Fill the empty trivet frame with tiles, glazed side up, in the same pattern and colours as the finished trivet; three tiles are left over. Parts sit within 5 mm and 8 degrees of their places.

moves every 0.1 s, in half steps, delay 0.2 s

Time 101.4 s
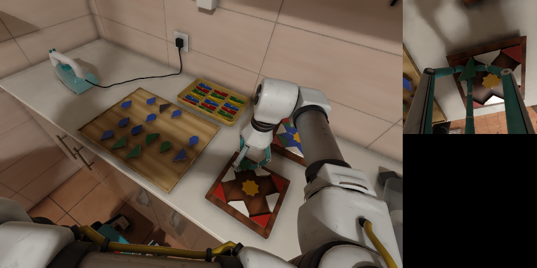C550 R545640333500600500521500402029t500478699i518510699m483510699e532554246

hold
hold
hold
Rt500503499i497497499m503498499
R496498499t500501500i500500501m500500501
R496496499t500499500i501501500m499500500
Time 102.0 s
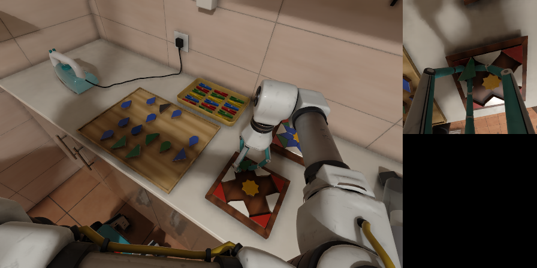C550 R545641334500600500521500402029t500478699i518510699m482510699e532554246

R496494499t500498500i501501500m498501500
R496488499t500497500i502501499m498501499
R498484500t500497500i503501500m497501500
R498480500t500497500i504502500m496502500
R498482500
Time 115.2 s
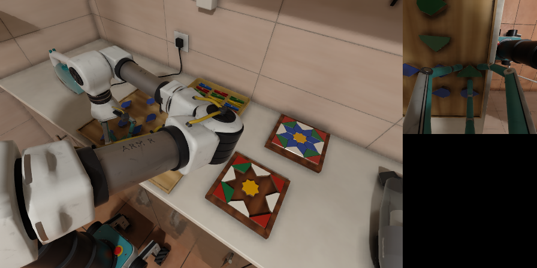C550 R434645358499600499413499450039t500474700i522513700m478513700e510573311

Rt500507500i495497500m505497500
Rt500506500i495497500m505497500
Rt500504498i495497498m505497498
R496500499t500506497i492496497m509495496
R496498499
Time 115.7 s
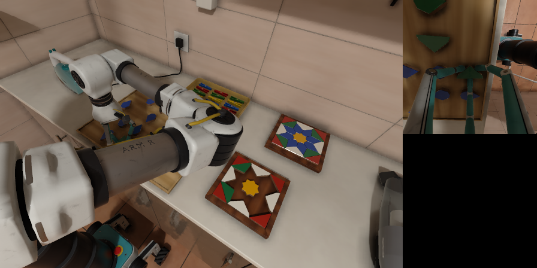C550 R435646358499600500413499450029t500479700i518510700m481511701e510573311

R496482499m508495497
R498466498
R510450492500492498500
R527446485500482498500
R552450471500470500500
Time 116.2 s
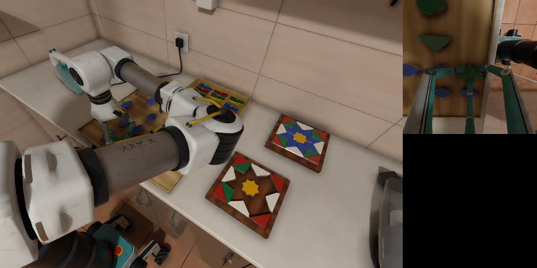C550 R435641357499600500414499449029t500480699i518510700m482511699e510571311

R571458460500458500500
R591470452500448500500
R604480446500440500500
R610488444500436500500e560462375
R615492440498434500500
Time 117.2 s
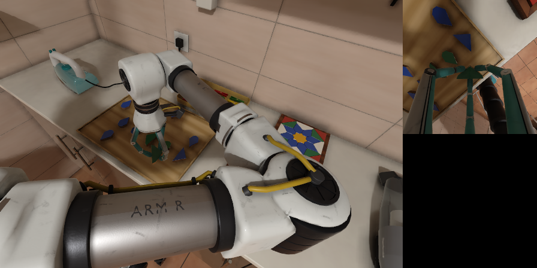C550 R480633335499600500484500401029t500480699i518510700m482511699e532557267

R614498438500434500500t500505499i492498498
R614498438500434500500
R613498440500432500500
R613498440500432498500
R614498438500432498500
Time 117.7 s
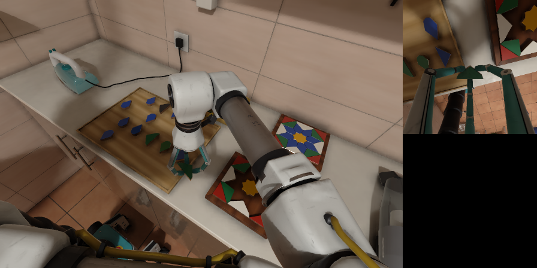C550 R503632323499600500529500404029t500480699i517511700m481511699e531552239

R614498438500434498500
R614500438498434498500
R615502440498432498500
R613504442500432500500
R606508445500438500500
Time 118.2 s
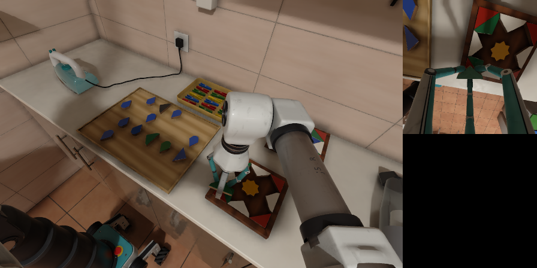C550 R532633308500600499575499434029t500480699i517511700m481511699e527548222

R593510449500444498500
R575514459500454498500
R557514470500466498500i492496497m508496498
R534514480500478498500
R518510489500486498500
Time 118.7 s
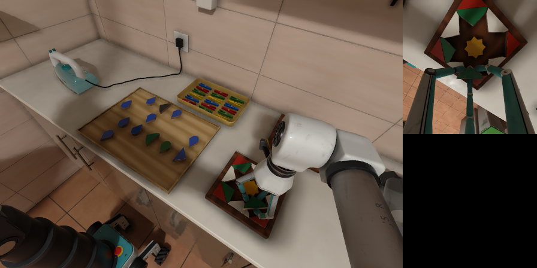C550 R549636299500600500593500463029t500480699i517510700m481511700e524546215

R507504495
hold
hold
hold
hold
hold
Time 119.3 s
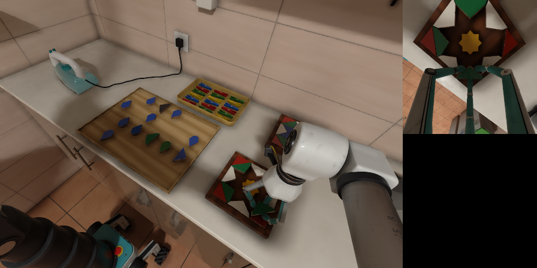C550 R552638298501600500595499469029t500480699i517510699m481511700e524546215

R496496499
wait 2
R496500501
R496506501500498502500
R496510501t500504499i493497498m509496497
R496510501
R496508501
R496506501
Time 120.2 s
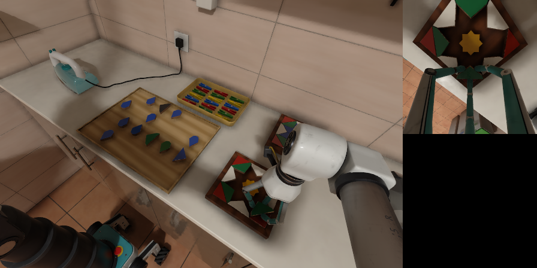C550 R552639298500600500595500470029t500480699i517510699m481511700e524547216

hold
R496500499
hold
R496498499
hold
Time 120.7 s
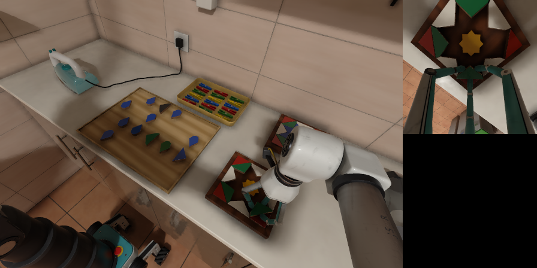C550 R552641298500600500595500470029t500480699i517510699m481511699e524547216

hold
R498496500t500502499i497498499m504498499
Rt500499500i500500501m500500501
R498494500i501501500m499501500
R496490499t500499500i501501500m499501500
R496480499t500498500i501501499m498501499
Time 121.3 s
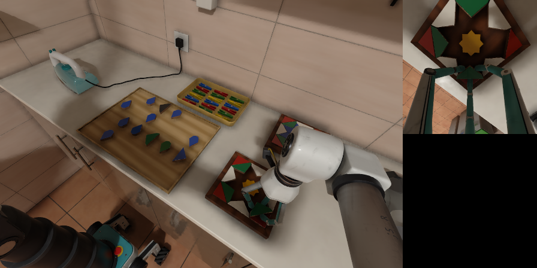C550 R552641298500600500595500470031t500479699i519511700m480512700e524547216

R494468501t500500499i499500500m501500500
R484464509500506498500t500495500i505503500m496502500
R468468520500512500500t500494500
R446474537500522500500
R427480553500530500500i502501500
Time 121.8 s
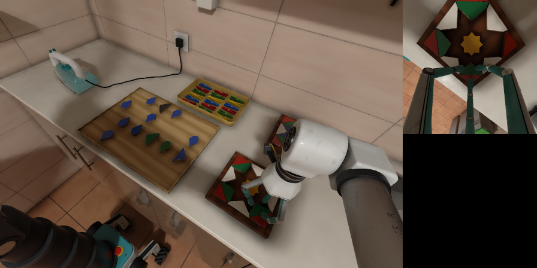C550 R550635299500600500594500467040t500474699i522513700m477514700e524546215

R408484568498538500500e520506545
R394488577500542500500e522508557
R389492581500544500500e523508570
R387496582500546500500
R387498582500548500500
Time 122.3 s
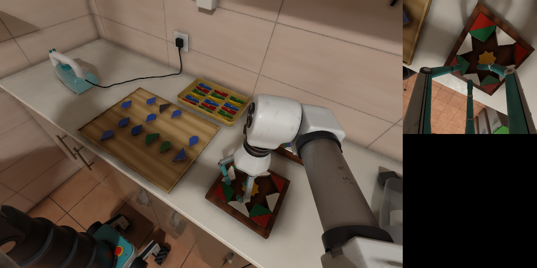C550 R528632316500600500580500440044t500472699i524514700m476514700e528548226

R385498582500548500500
R385498580500548500500
R385498580500548500500
R385498580500548502500e505516611
R385498582502546500500
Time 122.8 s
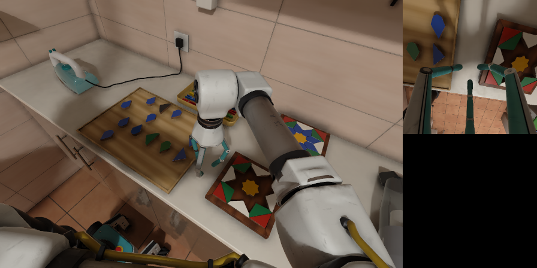C550 R506632332501600499557499418044t500472699i524514700m476514700e532553248

R387496582502546500500
R385496582500546500500
R387502582500548500500
R387508582500548500500
R396516576502544500500
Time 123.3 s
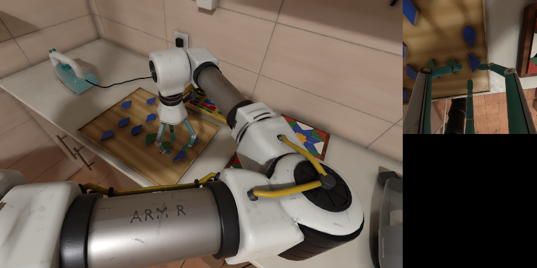C550 R479633352500600499521499402044t500472699i524514700m476514700e530557277

R406520568502540500500
R425524553502532500500e466518573
R442526540500524500500
R463522525502516500500
R477516514
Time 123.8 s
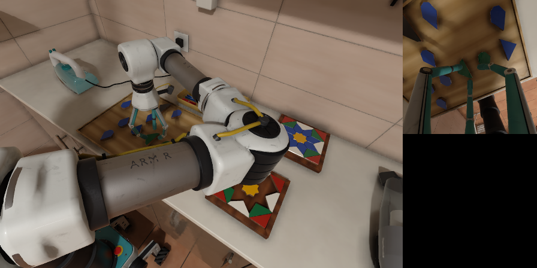C550 R462637364500600499496499400044t500472699i524514700m476514700e521562298

R489508506502504500500
hold
hold
hold
R496508497
R496518497
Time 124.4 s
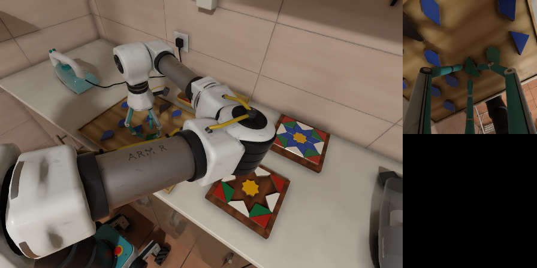C550 R460640366499600500492500400044t500472699i524514700m476514700e519563301

R496526497
R496524499t500502501i497498500m503498500
R496520499t500504501i496497500m505497500
R496514499t500505500i496497500
R496508499t500506500i496497500m505497500
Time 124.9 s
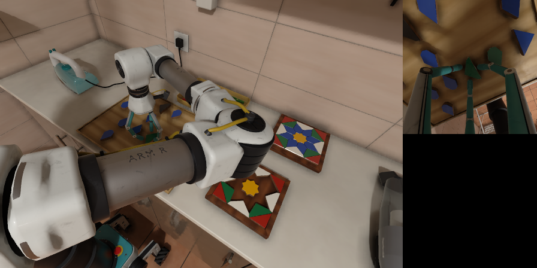C550 R459644366499600500492500400041t500473700i523513700m477514700e519566300

Rt500506500i495498500m505497500
Rt500505500i495498500
Rt500502499i497499499m502498499
Rt500506498i492495497m507495497
R498496500m508495497
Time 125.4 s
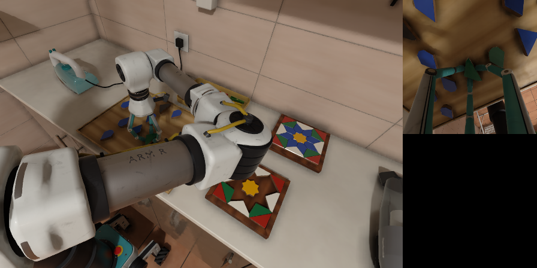C550 R459646366499600500492500400030t500479700i519511700m482510700e519566300

R498482500
R500466498m508497498
R512450492500496500500
R527444485500494500500
R550448475500488500500
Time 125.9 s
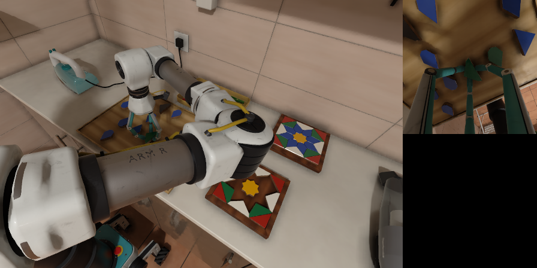C550 R460641366499600500493500400029t500480700i519511700m483510699e520564300

R570456466500484500500
R592468456498480500500
R605478451498478500500
R614488448498476498500
R614494446500476498500
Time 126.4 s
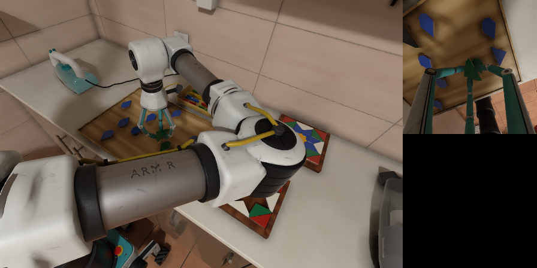C550 R476633358499600500505500400029t500480700i519511700m483510699e527558285

R612496448500476498500
R612496448500476500500
R614496448500476500500
R616498447500476500500e507482410
R616498447498476498500e504482413
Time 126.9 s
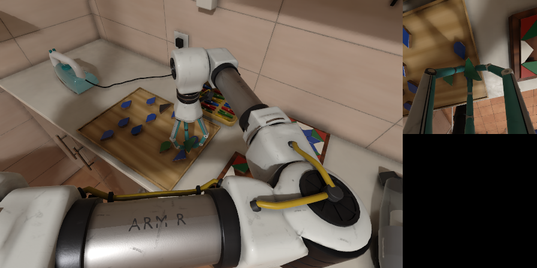C550 R505632346499600500525500403029t500480700i519511700m483510699e532555264

R616498447498476498500e501484421
R614496448500474498500e499484433
R614496448500474500500
R614496448500474498500
R612496448500476498500m508498498
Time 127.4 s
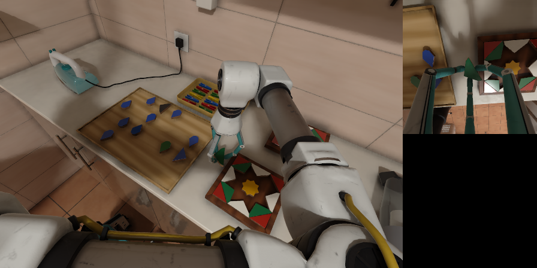C550 R531632334500600499543500410029t500480700i519511700m483510699e532551247

R612500448500476498500
R609502450500476498500
R603508452500478498500
R592514456500480498500
R574516465500484500500
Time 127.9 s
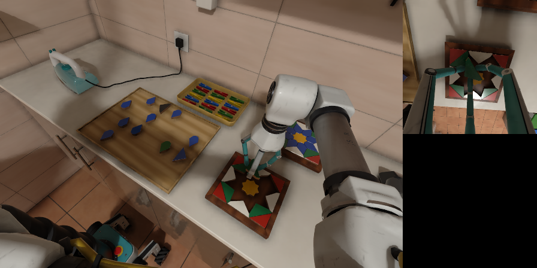C550 R553633325500600500557500418029t500480699i520511700m483511699e531550239

R556516474500486500500
R536512484
R520508492498494498500
R507504495
hold
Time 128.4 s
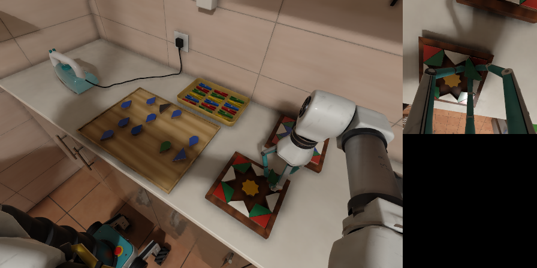C550 R566637319500600499565500424029t500480699i520511700m483511699e531551238

hold
hold
R496500499502502500500
R494506499
R494510499500502500500
R494510501500502500500
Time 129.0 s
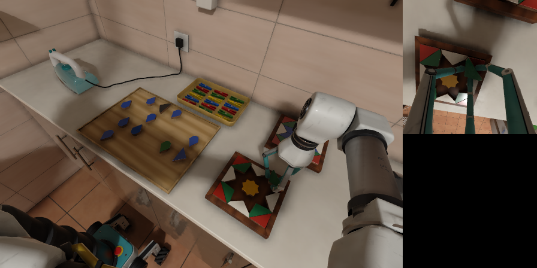C550 R566638319500600500565500424029t500480699i520511700m483511699e531552238

R496508501i491496497m506497498
R498506502
hold
R496500499
R496500499
